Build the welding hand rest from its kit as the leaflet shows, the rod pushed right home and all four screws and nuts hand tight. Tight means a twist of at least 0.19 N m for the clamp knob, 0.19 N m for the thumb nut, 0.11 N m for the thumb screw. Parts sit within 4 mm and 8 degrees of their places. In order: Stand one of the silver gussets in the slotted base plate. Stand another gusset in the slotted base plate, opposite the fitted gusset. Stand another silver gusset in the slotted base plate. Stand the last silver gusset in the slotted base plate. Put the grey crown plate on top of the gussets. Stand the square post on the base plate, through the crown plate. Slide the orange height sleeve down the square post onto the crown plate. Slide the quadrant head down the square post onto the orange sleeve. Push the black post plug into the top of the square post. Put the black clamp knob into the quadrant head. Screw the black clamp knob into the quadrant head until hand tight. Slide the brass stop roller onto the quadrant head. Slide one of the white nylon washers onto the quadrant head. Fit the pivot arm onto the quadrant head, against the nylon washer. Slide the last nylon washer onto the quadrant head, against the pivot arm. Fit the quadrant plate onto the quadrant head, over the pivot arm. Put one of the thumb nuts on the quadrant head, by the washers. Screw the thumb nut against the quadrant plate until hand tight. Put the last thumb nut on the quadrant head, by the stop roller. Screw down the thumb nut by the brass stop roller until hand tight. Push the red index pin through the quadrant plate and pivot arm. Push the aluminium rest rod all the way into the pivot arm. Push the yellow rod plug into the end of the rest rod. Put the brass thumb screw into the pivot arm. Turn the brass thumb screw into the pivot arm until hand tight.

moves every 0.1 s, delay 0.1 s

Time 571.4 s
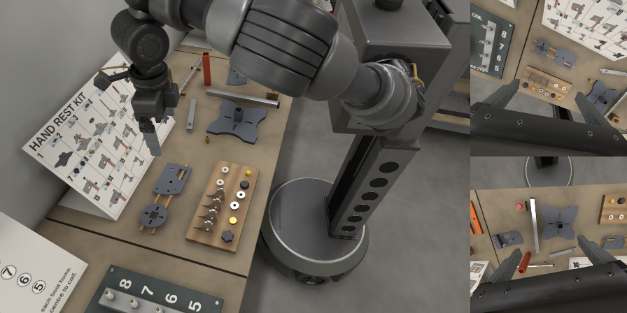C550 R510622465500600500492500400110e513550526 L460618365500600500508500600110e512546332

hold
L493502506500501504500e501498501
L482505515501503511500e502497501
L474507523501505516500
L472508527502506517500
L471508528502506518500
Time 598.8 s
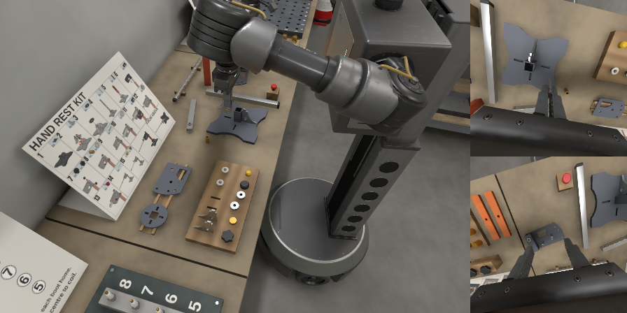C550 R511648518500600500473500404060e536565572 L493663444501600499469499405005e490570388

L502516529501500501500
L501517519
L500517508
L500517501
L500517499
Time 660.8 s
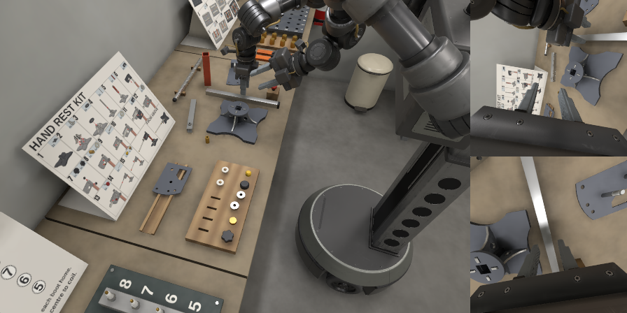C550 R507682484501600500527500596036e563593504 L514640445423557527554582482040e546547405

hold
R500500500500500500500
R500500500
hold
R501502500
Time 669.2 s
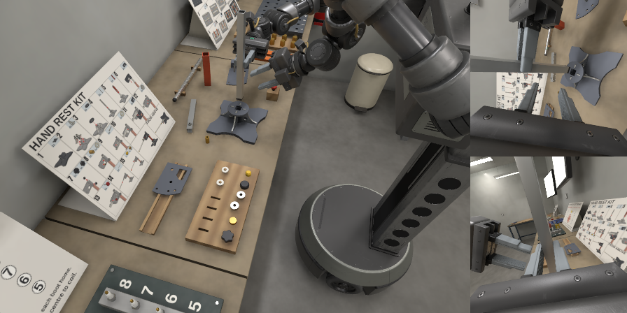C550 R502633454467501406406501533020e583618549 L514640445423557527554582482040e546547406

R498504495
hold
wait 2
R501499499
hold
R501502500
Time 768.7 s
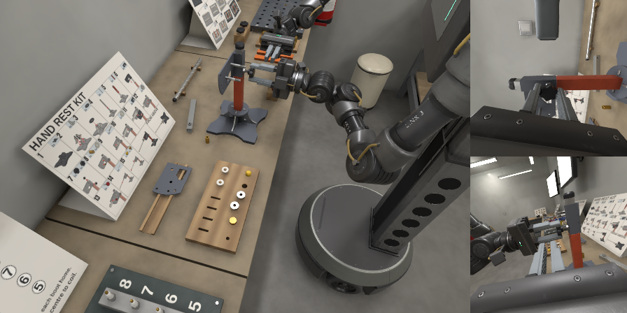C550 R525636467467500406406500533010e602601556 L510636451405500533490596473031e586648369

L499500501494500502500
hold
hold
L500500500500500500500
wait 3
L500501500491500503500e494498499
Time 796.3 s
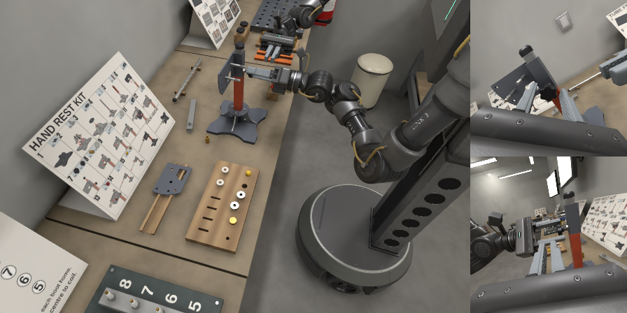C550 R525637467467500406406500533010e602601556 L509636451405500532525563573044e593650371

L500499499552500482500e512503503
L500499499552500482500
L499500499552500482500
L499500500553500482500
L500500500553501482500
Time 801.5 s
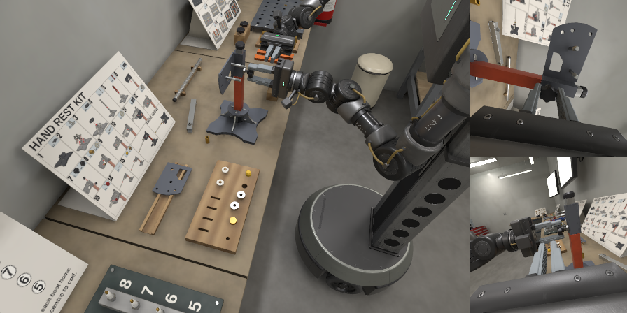C550 R525636467467500406406500533010e602601556 L508636451405500532503400507031e607652378

L500501500484500505500
hold
hold
hold
L500501500481501506500e491499494
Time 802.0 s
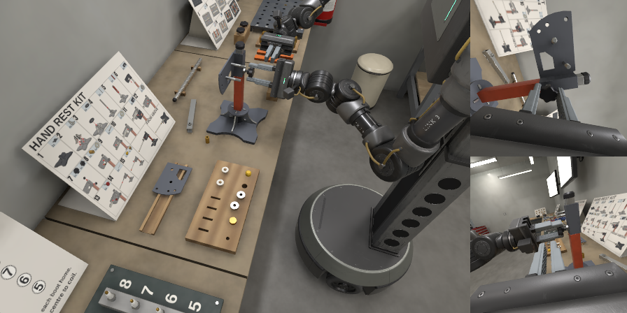C550 R526636467467500406406500533010e602601556 L508636451405500532513408537031e605652377

L500501500460500513500
L499501500447500518500
L499501500449500517500
L500502500466500511500
L500502500485500505500
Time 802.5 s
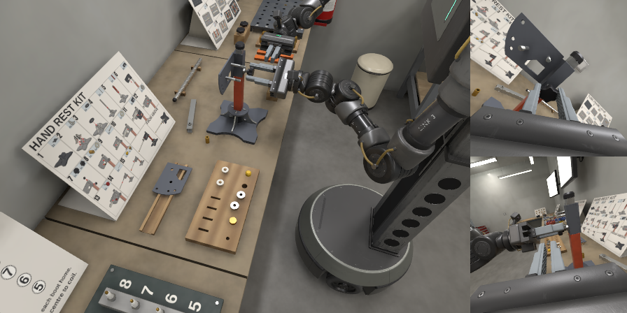C550 R526636467467500406406500533010e602601556 L508636451405500532529455584031e600651374

hold
hold
L499502500480500506500e491499495
L499502500460500513500
L499502500447500518500
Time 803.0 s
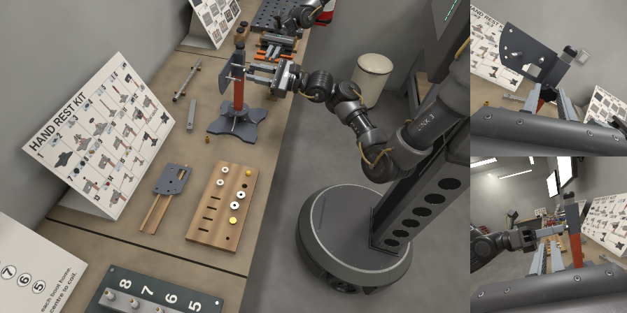C550 R526636467467500406406500533010e602601556 L508636451405499532531476592031e598651373

L500502500449500517500
L500502500466500511500
L499502500485500504500
hold
hold
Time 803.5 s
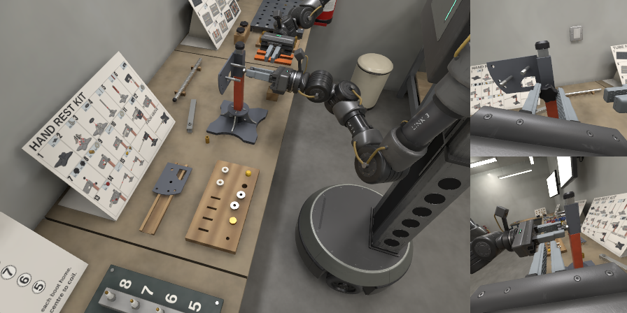C550 R526636467467500406406500533010e602601556 L508636451405499532530536588031e593650372

hold
L500502500480500507500e492498497
L500502500460500514500
L500502500447500518500
L499502500449500517500
L499502500466499511500e489497499
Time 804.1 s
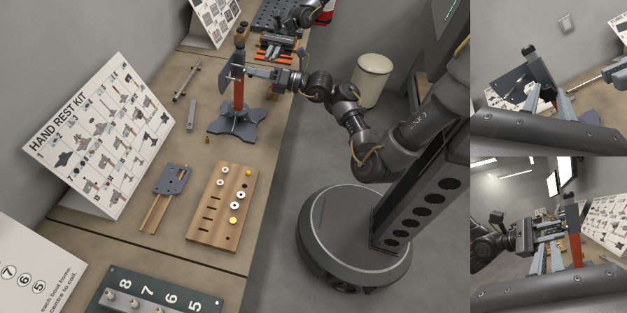C550 R525636467467500406406500533010e602601556 L509636451405499533522573565031e589649370

L499502500485499505500
hold
hold
L500501500482500505500
L500501500463500512500
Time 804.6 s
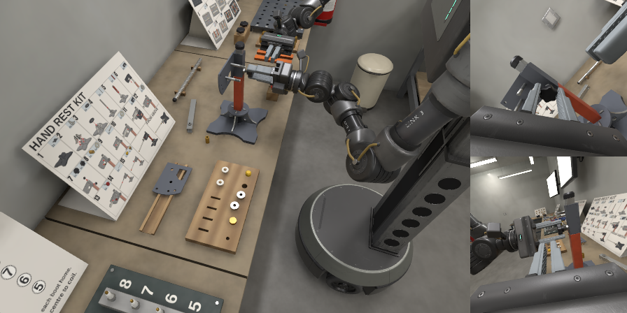C550 R526636467467500406406500533010e602601556 L508636451405499532513591540031e586648370

L499502500452500516500
L499501499454500516500
L500501499469500510500
L500501499487500504500
hold
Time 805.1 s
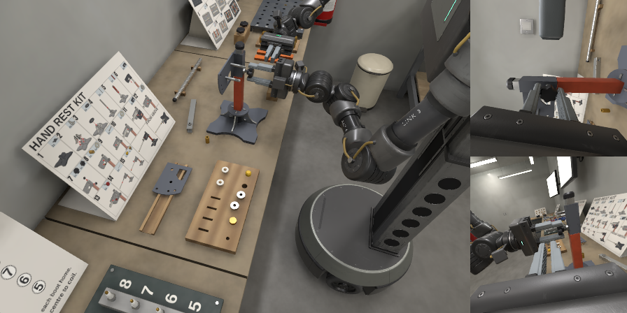C550 R525636467467500406406500533010e602601556 L508636451405500533492597478031e583647369

L500501500500500500500
hold
hold
L499501500482500506500e493497499
L499501500464500512500
L499501499453500516500e495498500
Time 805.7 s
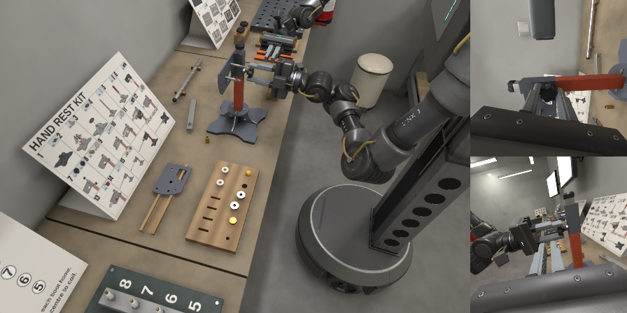C550 R526636467467500406406500533010e602601556 L508636451405500533489594469031e582646369

L500501499454500516500
L500501499469500511500
L500500500486500505500
L500500500
hold
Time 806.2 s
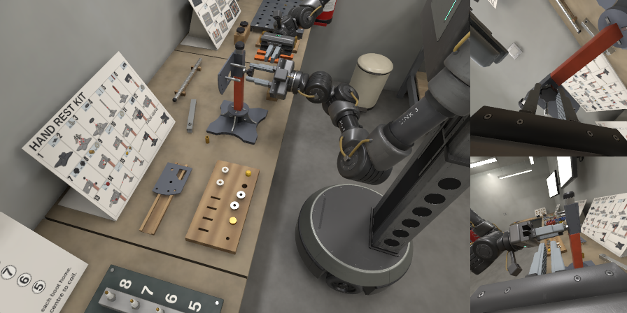C550 R525636467467500406406500533010e602601556 L508637451406500533473558423031e580646369

hold
L500500500500500500513
hold
hold
hold
hold
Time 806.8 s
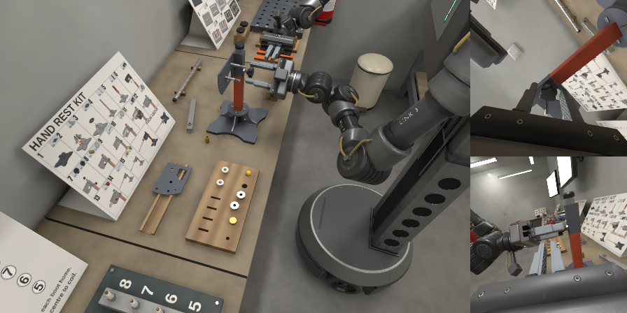C550 R525636467467500406406500533010e602601556 L508637451406500533473557423044e580646369

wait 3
L500500500520500493500
L500500500539500486500
L501499500552500482500
L501499500552500481500
L500499500553500481500
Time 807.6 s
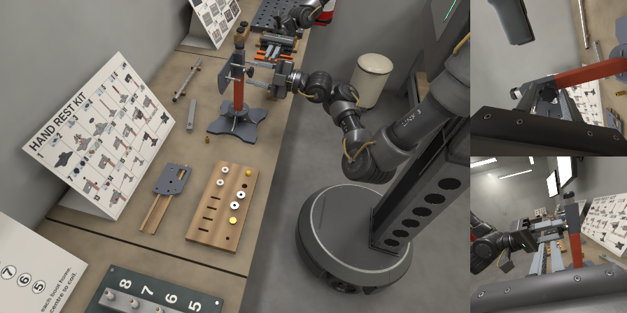C550 R525636467467500406406500533010e602601556 L508637451405500533486591461044e583647369

L500500499553500481500
L500500499552500482500e513504503
L500500499552500482500
L500500500553500482500
L500500499553500482500e513503504
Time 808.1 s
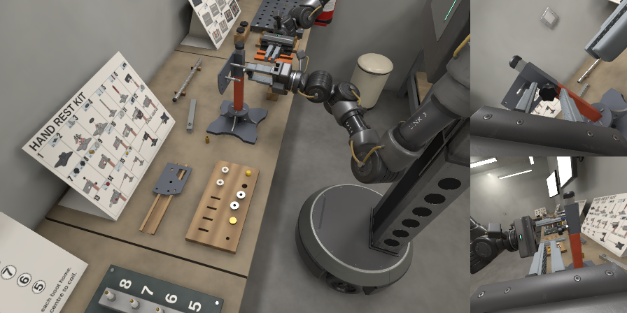C550 R525637467467500406406500533010e602601556 L508636451405500532516587546044e590649371

L500499500553500482500
L500500500552500482500
L500500500552500482500
L500500499552500482500e514502504
L500500499553500481500
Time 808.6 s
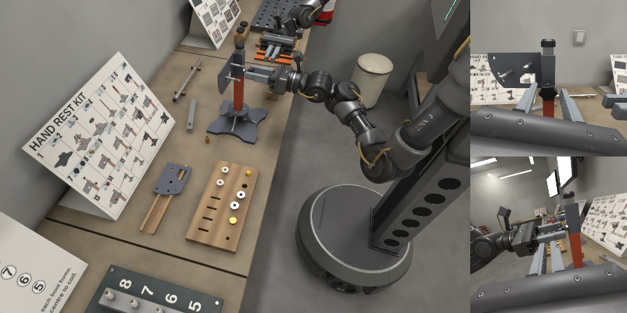C550 R525636467467500406406500533010e602601556 L508636451405500532532513594044e598651374

L500500499553501482500
L500500500553501482500
L500500500552500482500e514502507
L501500500553500481500
L501500500553500482500
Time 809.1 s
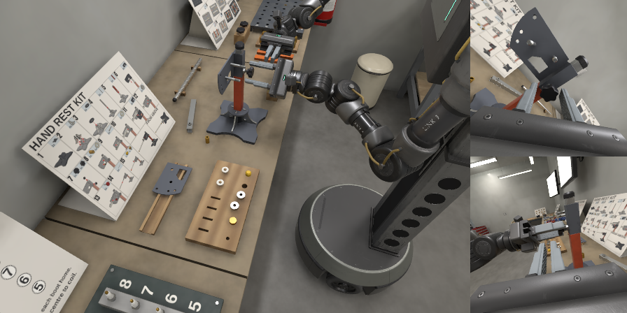C550 R525637467467500406406500533010e602601556 L508636451405500532522428566044e605652377

L501500500553500482500
L500500500552500482500e514500509
L500501499553500482500
L500501499553500482500
L501501500552500482500
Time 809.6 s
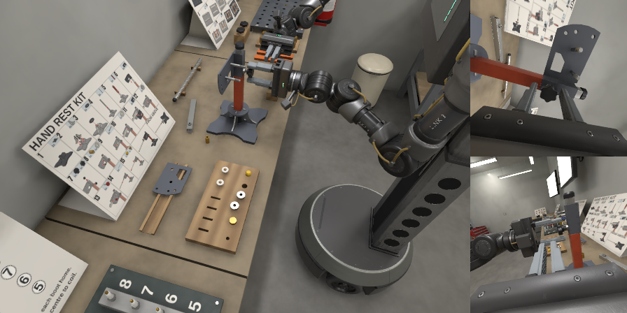C550 R525637467467500406406500533010e602601556 L508637451405500532494402483044e612652382

L501500501552500482500e513498510
L500500501552500482500e504499503
L500500500549501483500e501500501
L499500499533500489500
L500500499515500495500
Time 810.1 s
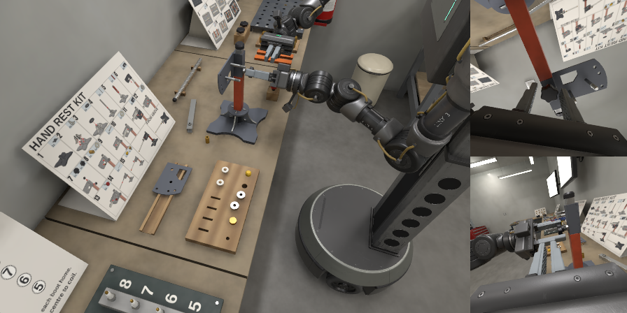C550 R525637467467500406406500533010e602601556 L508637451405500533471452417044e617651385

hold
hold
L500500500
L500500500500500500497
hold
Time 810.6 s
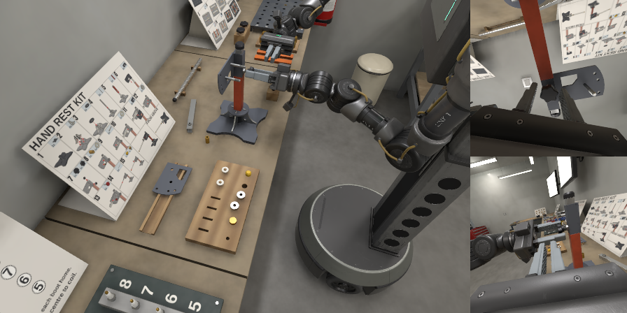C550 R525636467467500406406500533010e602601556 L508637451405500532471458414044e618651386

L500500500500500500497
hold
L500500500500500500497
hold
L500500500500500500497
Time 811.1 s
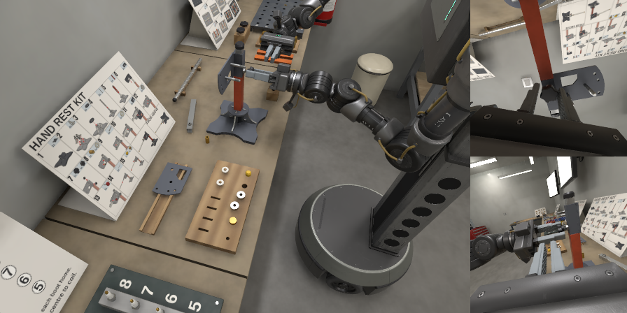C550 R525636467467500406406500533010e602601556 L508637451405500532471458414035e618651386

hold
L500500500500500500497
hold
L500500500500500500497
L500500500500500500497
L500500500500500500497
hold
L500500500500500500497
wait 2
L500500500480500507500
L500500500459500514500e487501489
L500500500447500518500
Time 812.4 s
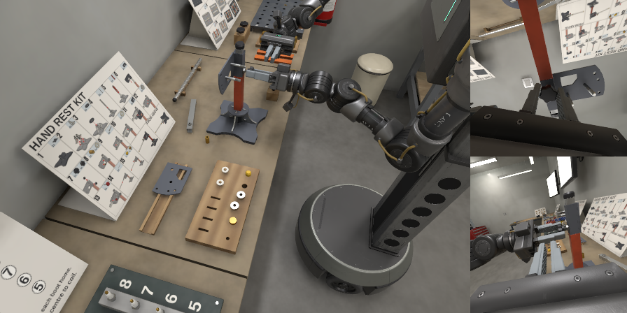C550 R525636467467500406406500533010e602601556 L508637451405500532472451417031e617651386

L500500500450500517500
L500500500467500512500
L500500500485500505500
hold
hold
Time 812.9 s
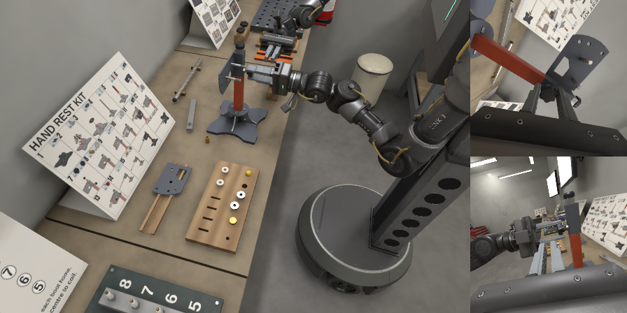C550 R525636467467500406406500533010e602601556 L508636451405500532489407466031e612652381

hold
L500500501480500507500e492501494
L500500501460500514500
L500500500447500518500
L500501500450500517500
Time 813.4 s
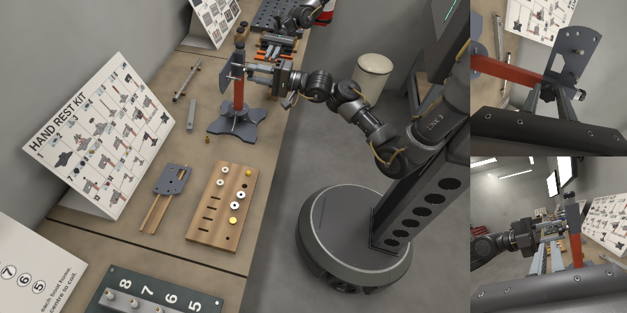C550 R525636467467500406406500533010e602601556 L508636451405500532499400498032e609652380

L500501500465500512500
L500502501484500505500
hold
hold
hold
L500502500480500506497e491499494
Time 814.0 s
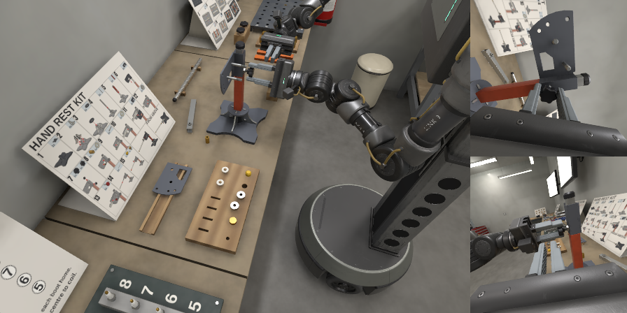C550 R526636467467500406406500533010e602601556 L508636451405499532513408537031e606652378

L500502500459500513500
L499502500447500518500
L499502500449500518500
L499501499465500512500
hold
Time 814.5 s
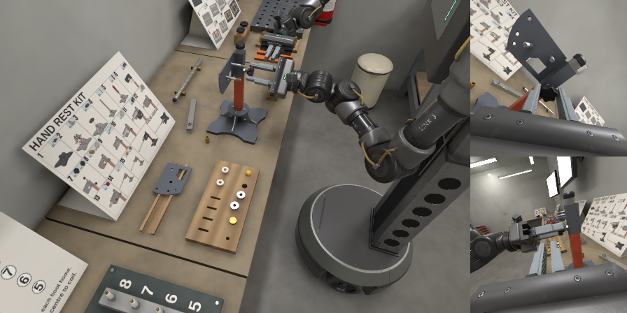C550 R526636467467500406406500533010e602601556 L508636451405499532528448580032e600651374

L500500499496500501500
L500500500
hold
L500500500489500504500
L500500500470500510500e489498497
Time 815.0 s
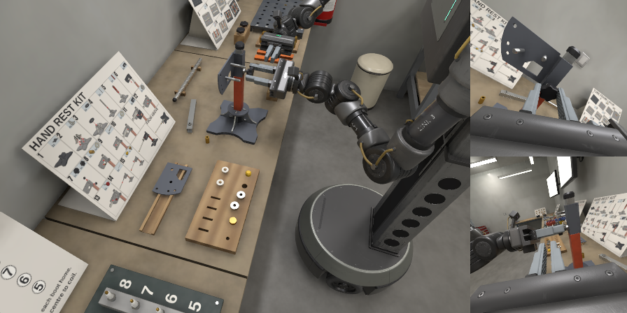C550 R525636467467500406406500533010e602601556 L508636451405500533530461587031e600651374

L500500500453500516500
L500500500446500519497
L499500499457499515500
L500500500476499508500
L500500501492500503500
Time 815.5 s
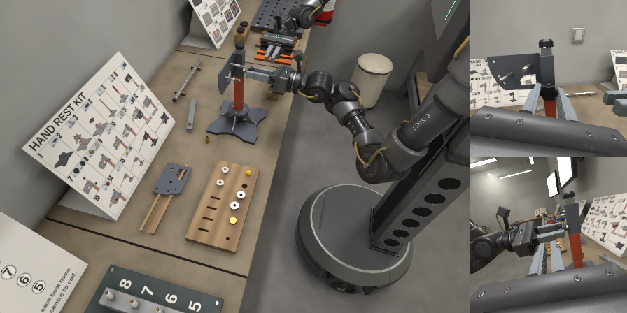C550 R525636467467500406406500533010e602601556 L508636451405500532531532590031e594650372

L500500500
L500500499500500500497
L500500499500500500497
hold
L500500500499500500497
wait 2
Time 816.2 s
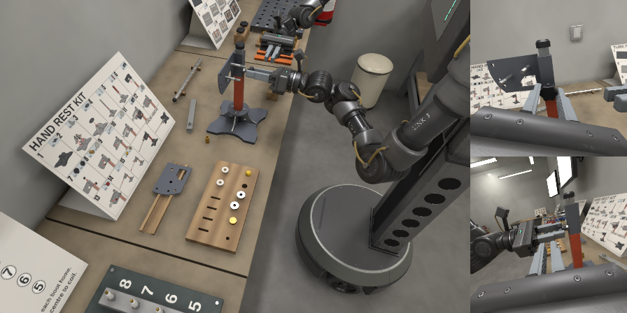C550 R525636467467500406406500533010e602601556 L508636451405500532530535589031e594650372

hold
L499500500480500507500e490498497
L499500500459500514500
L499501500446500519500
L500501500449500518500
L500501500466500512500
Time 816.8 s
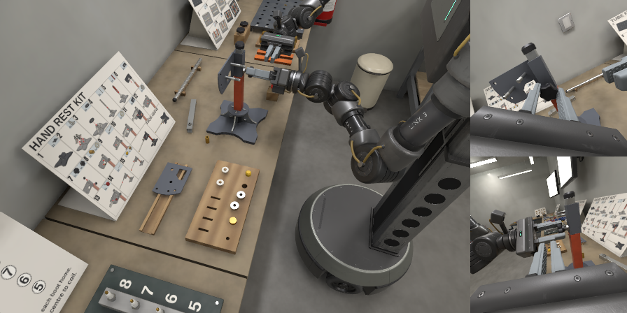C550 R525636467467500406406500533010e602601556 L508636451405500533522572565032e590649371

hold
L500500501496500501500
hold
hold
hold
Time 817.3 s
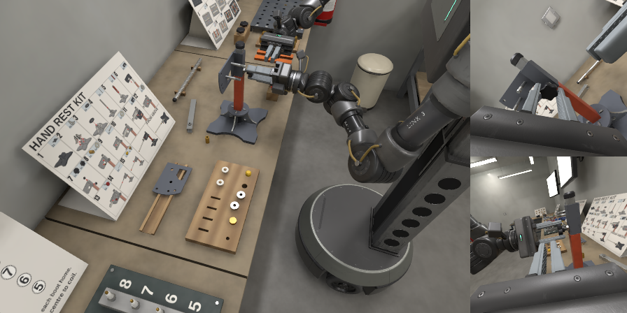C550 R525636467467500406406500533010e602601556 L508637451405500532514590541031e588649370

L500500500499500500515
L500500500499500500509
hold
hold
hold
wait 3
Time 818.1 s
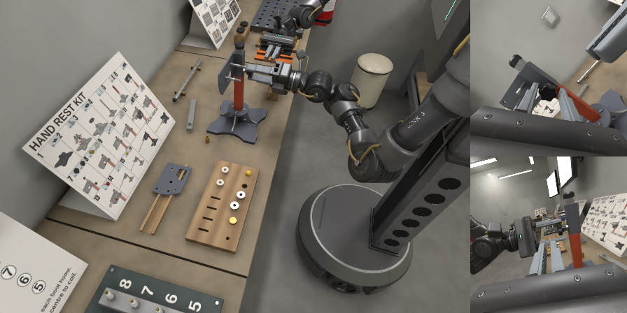C550 R525636467467500406406500533010e602601556 L508637451405500532514591540040e588649370

L500499500500500500496
L500498500500500500492
hold
L500499500501500500492
L500500500501500500492
hold
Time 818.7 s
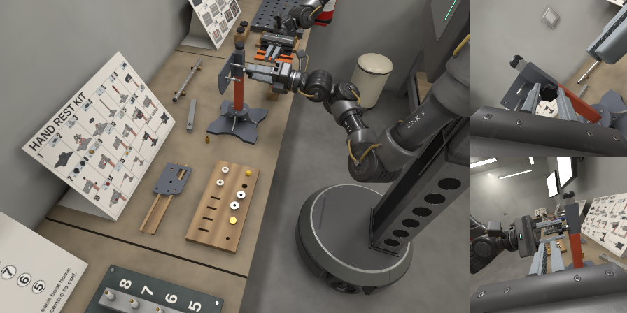C550 R525637467467500406406500533010e602601556 L508636451405500532514590540031e588649371

L500500500500500500492
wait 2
L500500500489500504500e493498498
L500500500480500507500
L499500499482500507500
hold
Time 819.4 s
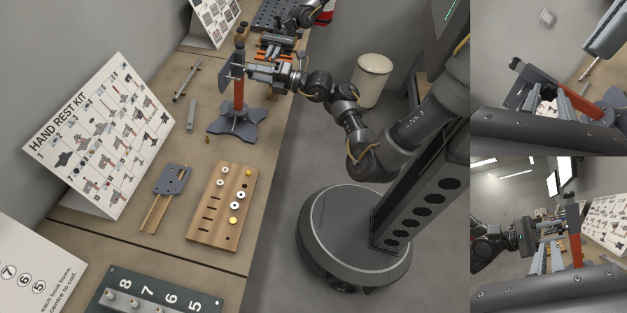C550 R525637467467500406406500533010e602601556 L508636451405500533510595530031e586648370

L500499500497500501500
hold
hold
hold
L500499500488500505500
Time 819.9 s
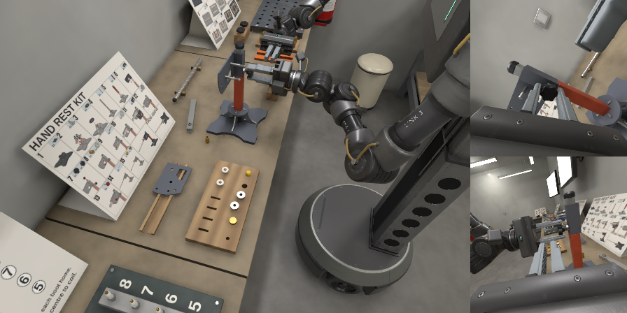C550 R525637467467500406406500533010e602601556 L508636451405500532508597522031e586648370

L500499500479500508500
L499500500481500507500
L499500499
hold
hold
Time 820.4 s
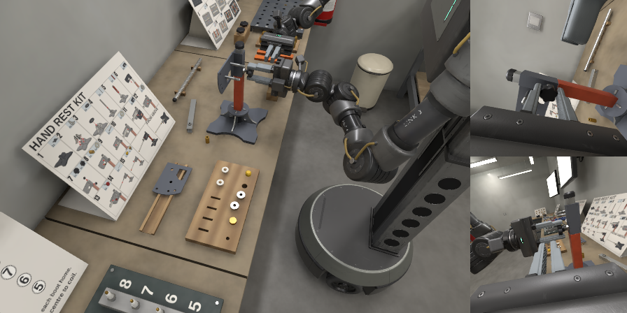C550 R525636468467500406406500533010e602601556 L508636451406500533501600503030e584647370

hold
L499500499498500501516
hold
hold
L500500499
hold
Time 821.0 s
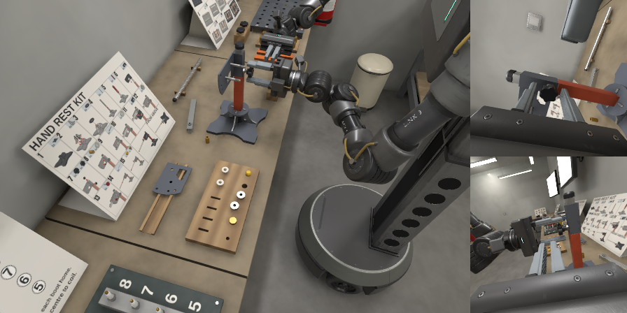C550 R525637467467500406406500533010e602601556 L508636451406500533500600502046e584647369

hold
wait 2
L516500493
L530500486500500500494
L525500477498500501500
L508499472495499502500e502499474
